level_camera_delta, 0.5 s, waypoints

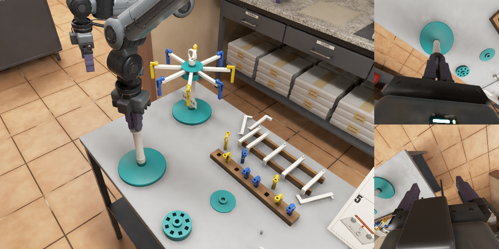R -371 571 961, -9 100 -3, -39 0 92, 94. L -156 594 639, 0 100 0, 93 0 -38, 11. Base. Camera 1594, 0 68 73, 100 0 0

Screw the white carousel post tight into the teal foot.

R501500501 L500500500500521500515 B500500500
